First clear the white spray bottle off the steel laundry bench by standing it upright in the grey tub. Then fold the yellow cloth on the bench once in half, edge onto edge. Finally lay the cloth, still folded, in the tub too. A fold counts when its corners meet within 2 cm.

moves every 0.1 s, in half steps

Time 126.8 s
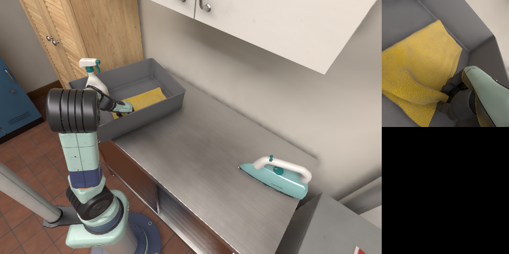C549 R435695426506600497579497562002t515535625i521555626m504549626r487552622l473556609e440589335

Rt500507500i500493499r500495500l500495500
R502500501t500508499i500493498l500495500
Rt500511496i499493497m500496498
Rt502523491i498487495m501494496
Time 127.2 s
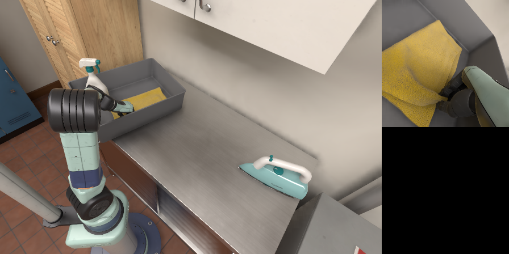C549 R435695427506600497579497562000t515535626i522551626m504548626r487547622l473550609e441589335

Rt503534485i498482492m501491495
Rt504536484i498482492m501491495
hold
hold
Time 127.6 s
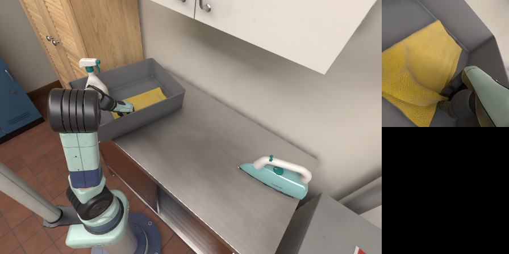C549 R435695427506600497579497562000t515537625i521552626m504542623r487547622l473549609e441589335

Rm501497498
hold
R500496500500496502500
R500490500500488502500
R500482500500480502500
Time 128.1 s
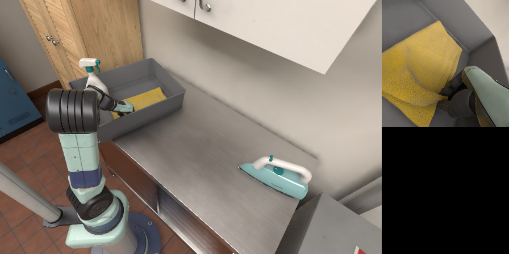C549 R435694427505600497577497563000t515538625i522552626m504540622r487547622l473549609e440589334

R498476500499470502500
R496470499499466504500
R493470497499464504500
R491472498499466504500
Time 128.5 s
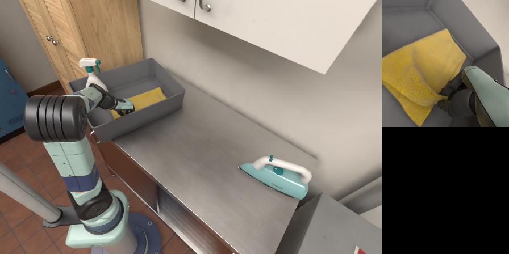C549 R435690426504600497566499575000t515538625i522553626m504540622r487547622l473549609e434587326

R491478498499472504500
R494486499499482502500
R496492499500490502500
hold
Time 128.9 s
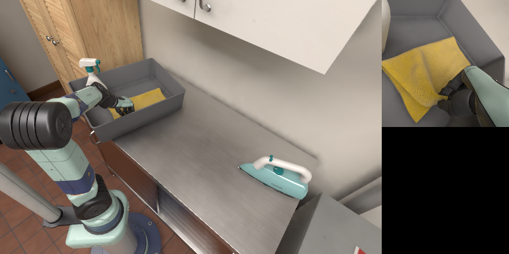C549 R434688426503600497556501583000t515538625i522553626m504540622r487547622l473549609e427587321

hold
hold
hold
R500500498t504530486
R497500497t502518492i499493497m500508502r500508501l498507501
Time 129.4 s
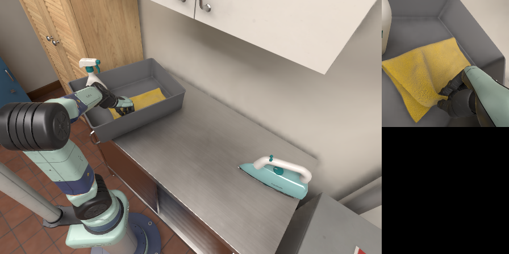C549 R434687426503600498556501583000t515538625i522553626m504540622r487547622l473549609e427587320

R497500495t500495499i499510500m498523504r499523502l498519501
R496500493t500481500i499521499m499532504r499529501l500526500
R494500493t501478500i499520498m499525502r500519499
R494500493t500479500i499516498m501515500r501509498
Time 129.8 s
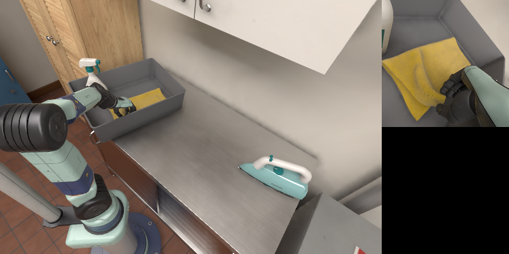C549 R433687425503600498556500583029t515526624i521570626m503569626r486573623l472573610e425587319

R494500493t500492500i500506500m501507500r501503498l501505499
R496500493t500498500i500501500
R496500493m500502500
R496500493
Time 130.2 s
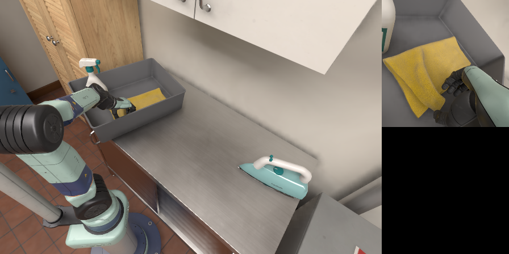C549 R432687424503600498556501583043t515517624i521576625m504575626r487576621l473578609e423587318

R494500493
R494500493
R494500493
hold
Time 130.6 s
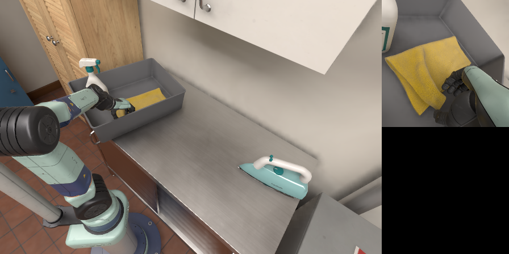C549 R431687423503600498556501583042t515518624i521576625m504576625r487576621l473578609e421587317

R497500497
hold
R500500498
hold
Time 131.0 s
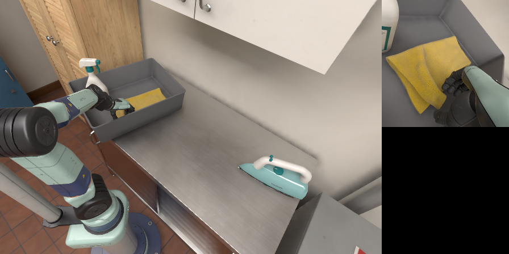C549 R431687422503600498556501583042t515518624i521576625m504576625r487576621l473578609e421587316

hold
hold
R507500504501502496500t500488500i500512500m500512500r500512500l500511500
R512500509504504493500t500481500i500519500m500517500r500516501l500515499
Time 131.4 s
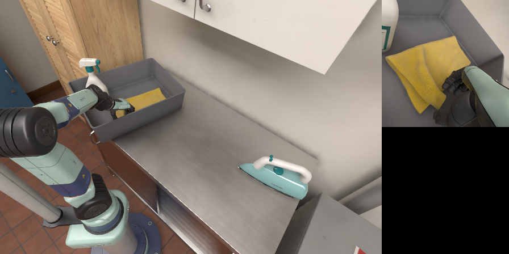C549 R431687423504600498556500583053t515513624i521581625m504581625r487582622l473584609e421587316

R518500514506504490500m500517500r500516500
R520500514507504488500r500509500
R520500514507504488500l500503499
R522502513507506488500
